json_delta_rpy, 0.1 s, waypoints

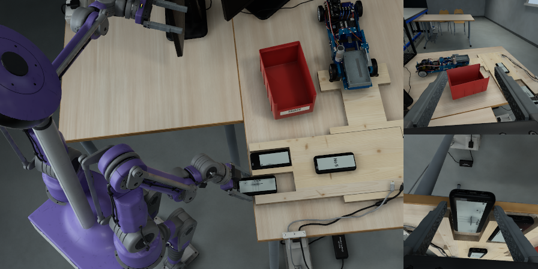R 296 -313 13, 36 -37 -86, 71 70 0, 80. L 494 93 408, 50 -82 -27, -83 -54 11, 80. Camera -141 -775 1719, 25 38 -89, 65 -75 -13

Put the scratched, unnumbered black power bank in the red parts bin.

{"right": {"position": {"x": -0.2, "y": 0.7, "z": 0.6}, "grip": 0.68}, "left": {"position": {"x": -0.2, "y": 0.1, "z": 0.0}}}
